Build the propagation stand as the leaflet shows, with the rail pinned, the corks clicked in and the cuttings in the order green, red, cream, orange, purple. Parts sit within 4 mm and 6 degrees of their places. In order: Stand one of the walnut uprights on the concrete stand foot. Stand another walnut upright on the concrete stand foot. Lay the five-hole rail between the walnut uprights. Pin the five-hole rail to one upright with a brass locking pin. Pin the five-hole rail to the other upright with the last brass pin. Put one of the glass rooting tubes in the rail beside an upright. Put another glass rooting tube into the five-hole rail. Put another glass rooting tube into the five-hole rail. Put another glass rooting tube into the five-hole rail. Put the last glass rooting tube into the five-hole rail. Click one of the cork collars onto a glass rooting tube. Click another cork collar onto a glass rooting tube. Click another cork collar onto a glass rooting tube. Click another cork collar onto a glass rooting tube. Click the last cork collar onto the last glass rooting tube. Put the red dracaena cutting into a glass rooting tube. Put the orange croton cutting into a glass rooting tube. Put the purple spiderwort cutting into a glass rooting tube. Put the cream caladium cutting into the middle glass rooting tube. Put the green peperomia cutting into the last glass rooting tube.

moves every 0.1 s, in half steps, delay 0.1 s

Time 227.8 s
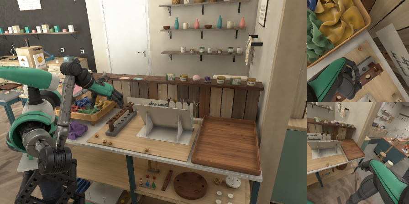C524 R445588453492597525594500533096t515488623i521606624m504606625r487607622l472604602e405617401 L411679691585550484544415471000t517459606i521450607m507455563r489457556l478458551e326651628

R500462500e496460500 L500464500e511468491
R503466501e493462497 L500468500e513470490
R504476502501500502500e485466491 L500478500e513472487
Re488480491 L502492499e513490490
hold
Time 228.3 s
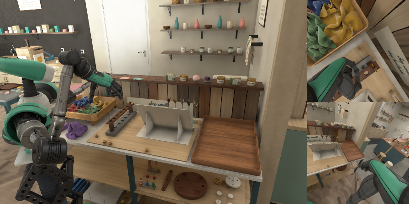C524 R445581454491596525594500533096t515488623i521606624m504606625r487607622l472604602e403608400 L411672691585550484544415471000t517459606i521450607m507455563r489457556l478458551e329643625

R502504499498500501500
hold
hold
hold
hold
hold
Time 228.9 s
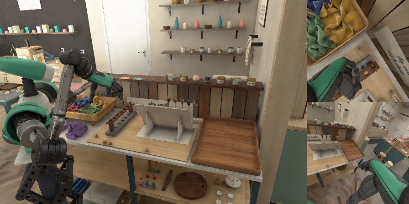C524 R445581454491596524594501533096t515488623i521606624m504606625r487607622l472604602e403608400 L411673691585550485544415471000t517459606i521450607m507455563r489457556l478458551e329644625

hold
L497504495502504508500
L493508488508508516500t501498498i499502497m500501503r500500502l501501502
L487514482512512523500t501507500i498492500m499502507r500501503
L483522475513514529500t500513500i497484500m499501507r501503508l501502507
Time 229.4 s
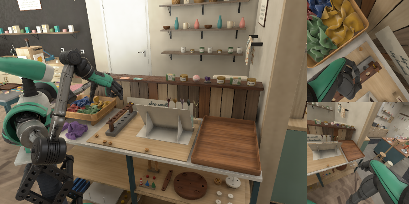C524 R445581454491596524594501533096t515488623i521606624m504606625r487607622l472604602e403608400 L410674690582555483549419468000t517459606i521450607m507455564r489457556l478458551e329644625

L479526470514514531500t500513502i498484501m500500506r500502505
L480530468514516531500t500510502i498490501m500500505
L480534468514516531500t500504500i499496500m500500504r500500502l500501503
L480534468514516531500r500500502l500500501
L479534466514516531500r500500502l500500501
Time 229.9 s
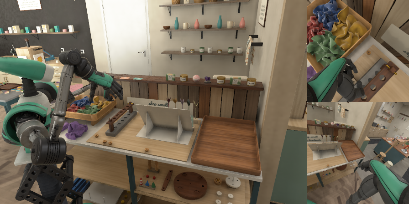C524 R445581454491596525594501533096t515488623i521606624m504606625r487607622l472604602e403608400 L404682682560578483563441450014t517473607i517433608m506456573r490459563l479460558e326645625

L478534464514516531500r500500502
L480536463514516531500
L481540465514514531500
L482544467513514529500
L483548468513516529500
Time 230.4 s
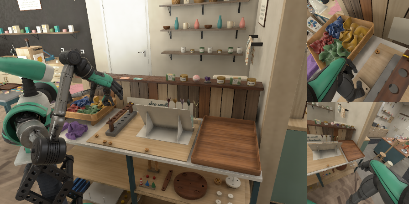C524 R445581454491596525594501533096t515488623i521606624m504606625r487607622l472604602e403608400 L398693672532594488568469434014t517473606i517432608m506456574r490460566l478460559e323647624

L483554468514516531500
L484560470514514531500
L489560479512512523500
L494554487508508516500
L496532493504504510500
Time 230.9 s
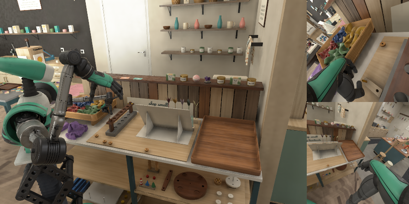C524 R445581454491596525594501533096t515488623i521606624m504606625r487607622l472604602e403608400 L392710665503600498563497422014t517473606i517432608m506456574r490460566l478460559e326653620

L499510498502502503500
hold
hold
L497518499
L493538497
